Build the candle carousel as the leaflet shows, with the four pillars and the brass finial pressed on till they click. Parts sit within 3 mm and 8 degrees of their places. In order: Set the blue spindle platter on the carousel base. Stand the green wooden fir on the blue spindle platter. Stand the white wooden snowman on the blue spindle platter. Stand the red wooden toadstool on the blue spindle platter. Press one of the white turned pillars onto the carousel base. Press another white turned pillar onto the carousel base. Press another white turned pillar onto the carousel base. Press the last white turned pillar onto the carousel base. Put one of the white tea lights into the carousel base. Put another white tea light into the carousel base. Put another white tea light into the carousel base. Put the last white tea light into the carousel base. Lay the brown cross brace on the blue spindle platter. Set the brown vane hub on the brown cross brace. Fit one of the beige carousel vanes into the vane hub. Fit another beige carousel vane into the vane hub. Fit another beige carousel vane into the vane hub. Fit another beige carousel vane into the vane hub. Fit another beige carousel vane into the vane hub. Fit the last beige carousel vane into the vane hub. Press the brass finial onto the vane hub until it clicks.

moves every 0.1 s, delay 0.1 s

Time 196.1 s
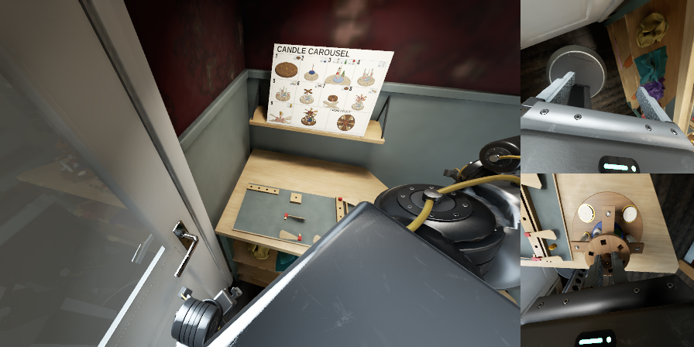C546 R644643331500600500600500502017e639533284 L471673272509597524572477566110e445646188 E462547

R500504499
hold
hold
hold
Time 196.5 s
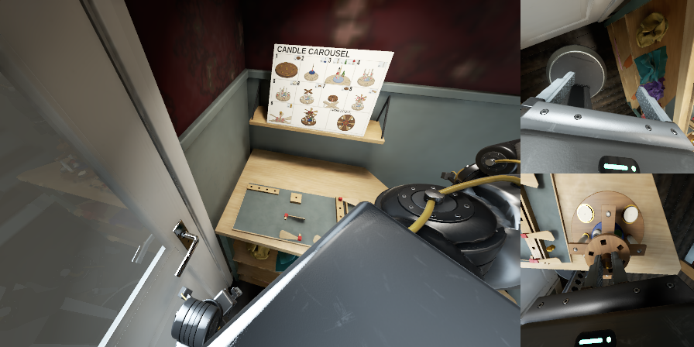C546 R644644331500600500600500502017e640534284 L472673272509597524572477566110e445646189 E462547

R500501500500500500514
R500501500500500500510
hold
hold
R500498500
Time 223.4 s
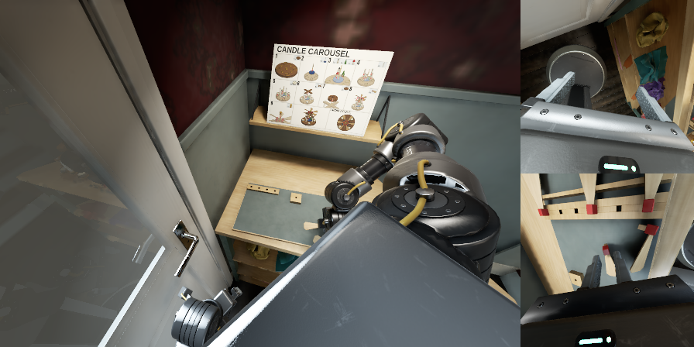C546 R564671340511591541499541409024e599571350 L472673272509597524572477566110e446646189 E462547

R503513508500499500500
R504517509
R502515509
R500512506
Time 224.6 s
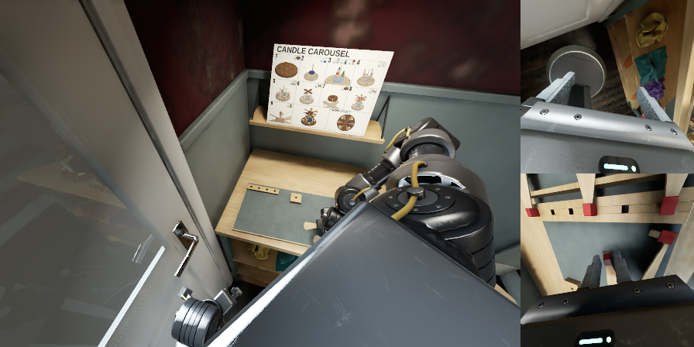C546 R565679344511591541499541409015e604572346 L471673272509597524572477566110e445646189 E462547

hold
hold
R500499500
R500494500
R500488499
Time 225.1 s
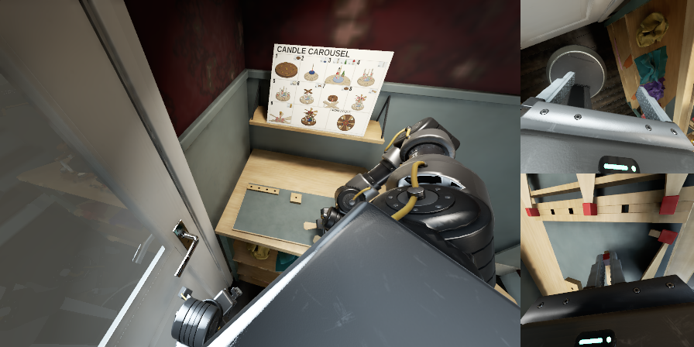C546 R565679344511591541499541409011e604572346 L471673272509597524572477566110e445646189 E462547

R500483499
R500482499
R500485500
R501491500
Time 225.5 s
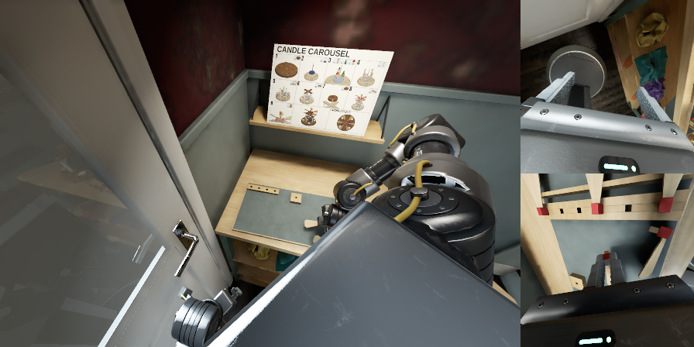C546 R565672344511591541499541409011e605569346 L471673272509597524572477566110e445646189 E462547

R501496501
hold
hold
hold
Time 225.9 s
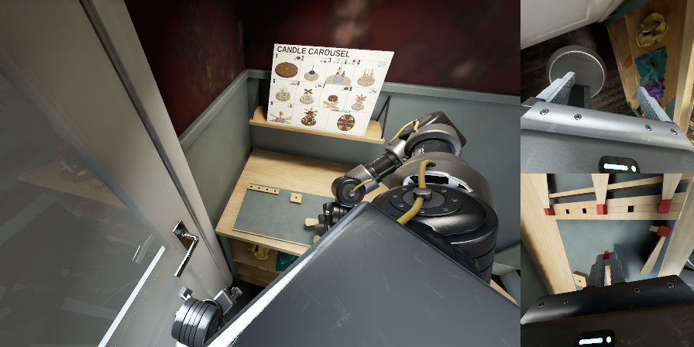C546 R565670344511591541499541409011e605568346 L471673272509597524572477566110e445646189 E462547

R509495497497497500500
R521488494495494500500
R536481490492491501500
R546476487490488502500
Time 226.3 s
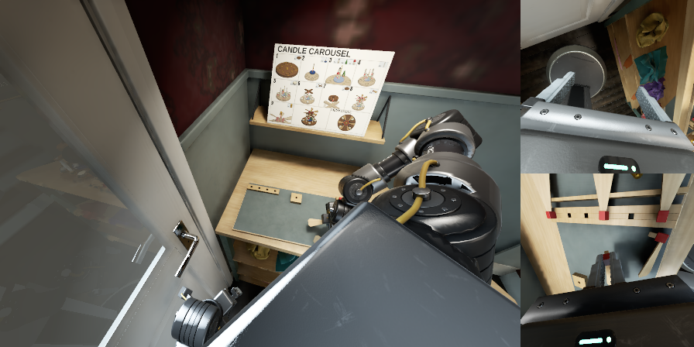C546 R569668343510592538503538407011e612564341 L472673272509597524572477566110e446646188 E462547

R550473487489486502500
R550473487489486502500e538450434
R549474488489486503500e527457438
R549475488489487503500e518462445
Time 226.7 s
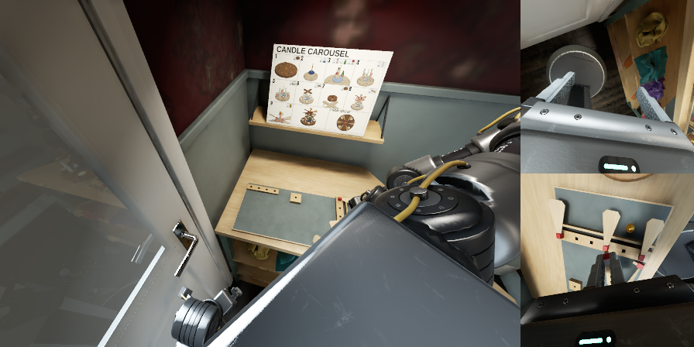C546 R588658338503597525519524405011e630543317 L471673272509597524572477566110e445646189 E462547

R551474488489486503500
R551474488489486504500
R551473487490486505500
R550473487490486505500
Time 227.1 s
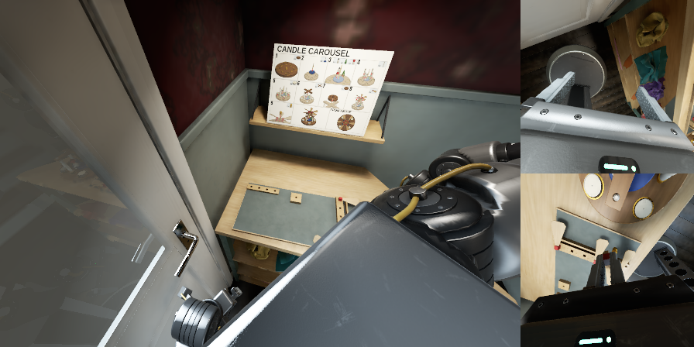C546 R609648334495599510537511408011e636528298 L471673272509597524572477566110e445646189 E462547

R550473487490486505500
R547476488491486506500
R541485489492488505500
R532495492494491504500
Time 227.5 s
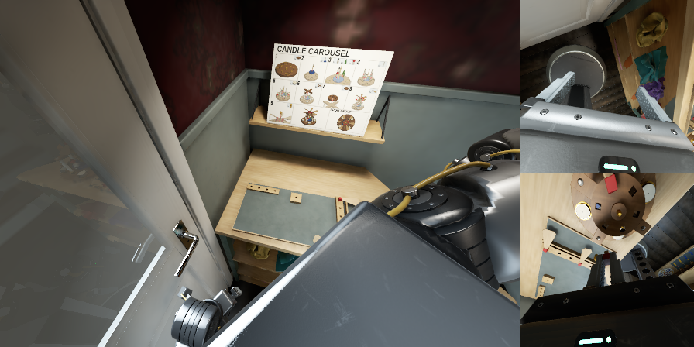C546 R631636328486599493556502417011e633517294 L472673272509597524572477566110e445646189 E462547

R519504495497495502500
R507508498499498501500
R500507500
R499504500
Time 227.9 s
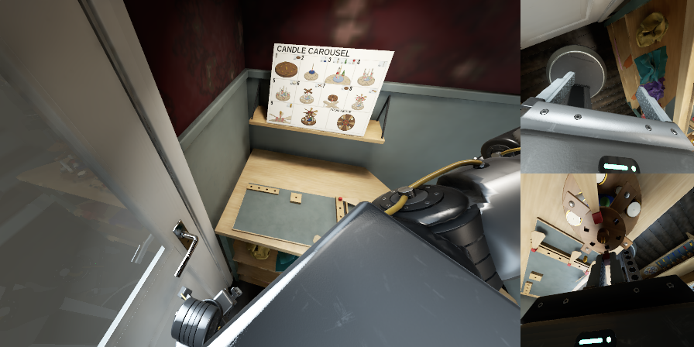C546 R638637326483598488561501421011e633519297 L471673272509597524572477566110e445646189 E462547

hold
hold
hold
R501501499499499499500
R503502498
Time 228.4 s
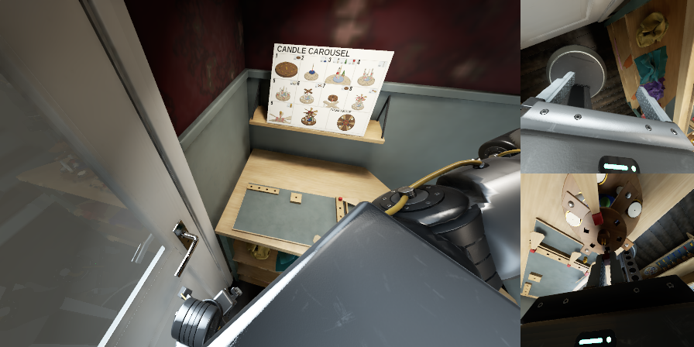C546 R638638326483598488561501421011e633520297 L471673272509597524572477566110e445646189 E462547

R502503499499499499500
R501504499
R500505499
R500505499
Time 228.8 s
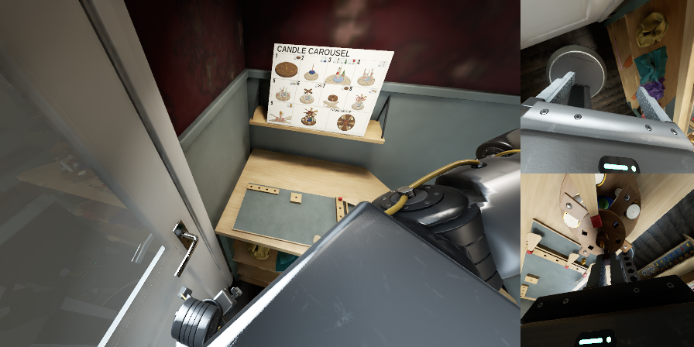C546 R639640326485598487562499422011e633521299 L471673272509597524572477566110e445646189 E462547

R500505499500498500500
R501506499500495500500e501505503
R502508499500492500500e501507504
R502509499500491500500
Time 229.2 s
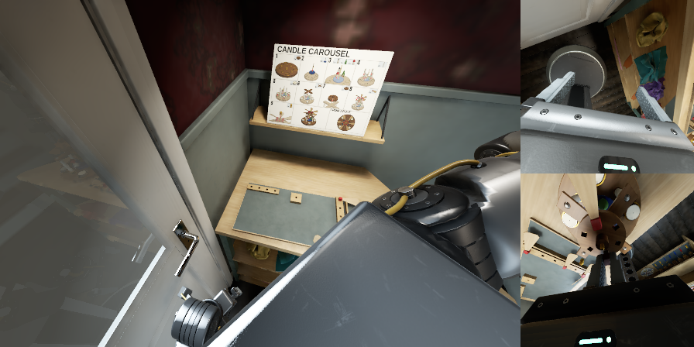C546 R639642326485598486566499424011e634523300 L472673273509597524571477566110e446646189 E462547

R502506500500492500500
R501503499500494500500
hold
hold
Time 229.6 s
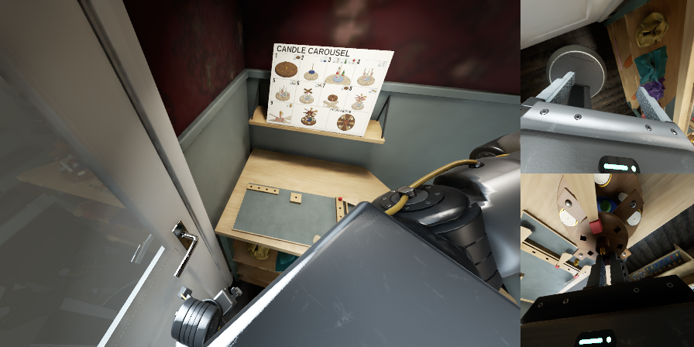C546 R640644325487598485573499432011e633523301 L472673272509597524572477566110e445646189 E462547

hold
hold
hold
hold
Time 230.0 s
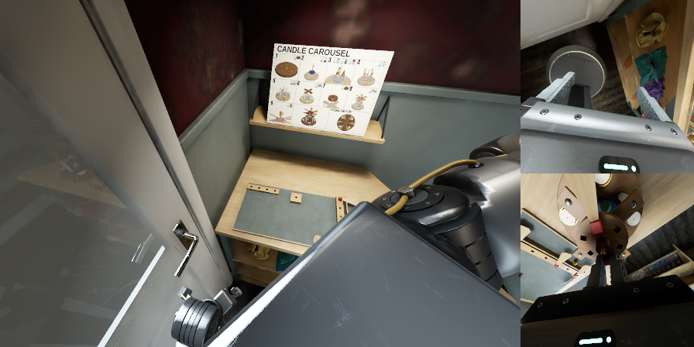C546 R640644325487598485573499432011e633523301 L472673272509597524572477566110e445646189 E462547

R500501500500500500515
R500501500500500500507
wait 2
R499495501
R499484501
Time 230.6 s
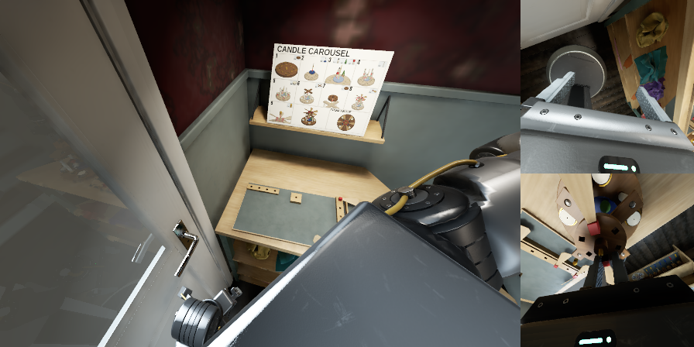C546 R640644325487598485573499432018e633523301 L472673272509597524572477566110e445646189 E462547

R490476501498504499500
R474476502495510499500
R459487505492516498530
R451503508490519497500
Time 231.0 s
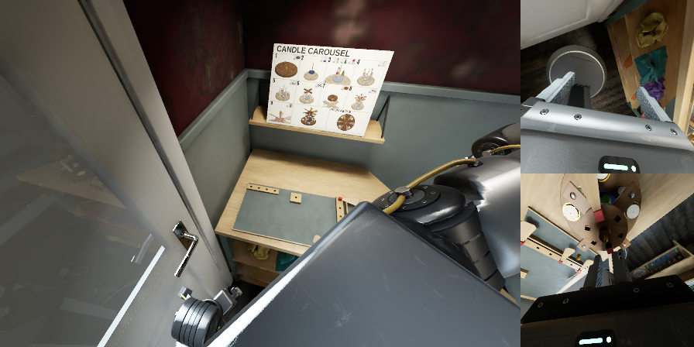C546 R633635326486597482567495426018e631518301 L471673272509597524572477566110e445646189 E462547

R447515510488521497500
R446520512488521496500
R446519511488521495500
R444518508488521495500
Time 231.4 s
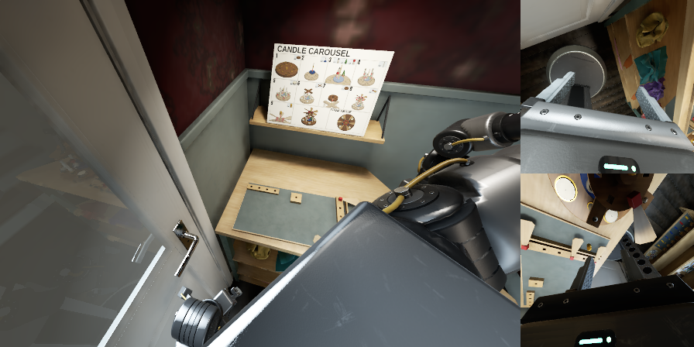C546 R614640329485595472545481413048e631524309 L471673272509597524572477566110e445646189 E462547

R443518506488521494500
R443519505488521493500
R444519504488521493500
R444519504488520492500
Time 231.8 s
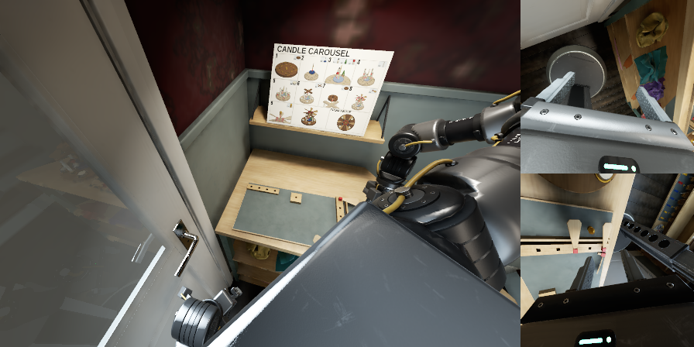C546 R589648332483590460512461409048e625543327 L472673272509597524572477566110e445646189 E462547

R444518503488520492500
R444518502488519491500
R452520502489517492500
R462525501492513493500
